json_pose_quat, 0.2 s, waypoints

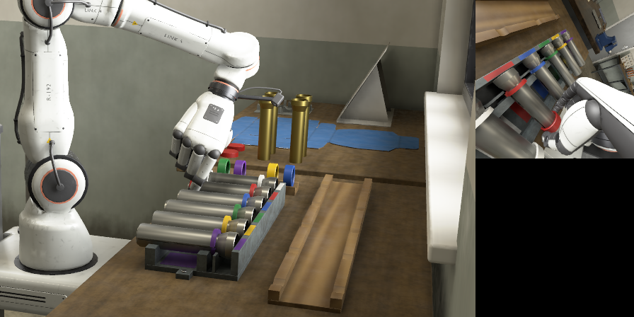R 325 124 51, -32 20 -92, 1 -98 -22, 31, tips 21 29 177, 21 98 178, 9 64 89, -14 61 79, -31 59 72. Camera 750 -1450 495, -20 95 -23, 97 22 5
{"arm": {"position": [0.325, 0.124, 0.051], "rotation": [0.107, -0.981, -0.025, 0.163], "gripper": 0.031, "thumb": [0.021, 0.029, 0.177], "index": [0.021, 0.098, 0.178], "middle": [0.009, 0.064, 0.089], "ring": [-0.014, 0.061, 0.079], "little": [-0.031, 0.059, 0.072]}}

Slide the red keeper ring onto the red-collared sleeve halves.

{"arm": {"position": [0.325, 0.125, 0.052], "rotation": [0.083, -0.983, -0.021, 0.164], "gripper": 0.016, "thumb": [0.023, 0.042, 0.175], "index": [0.023, 0.086, 0.175], "ring": [-0.014, 0.061, 0.080], "little": [-0.030, 0.059, 0.072]}}
